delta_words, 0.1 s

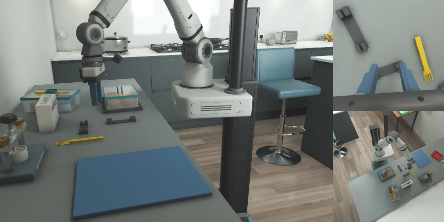R -247 270 940, 0 100 0, -4 0 -100, 36. Base. Camera 383, -1 32 95, 100 2 0

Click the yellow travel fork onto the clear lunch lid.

R left 4 down 3 near 38 ccw 9 B500500500
